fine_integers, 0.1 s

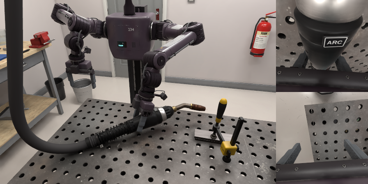R 558 -88 1004, 0 0 -100, 0 100 0, 110. L 665 216 897, 33 -23 -92, 80 58 14, 60. Camera 1279 426 1441, -82 -26 -51, -28 96 -4
55783,-8821,100363,0,-31395,42,11000,66524,21607,89693,12700,24182,-731,6024

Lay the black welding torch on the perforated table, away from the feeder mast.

55698,-8927,100373,-2,-31398,30,11000,66388,21430,88846,12756,23816,-907,5025
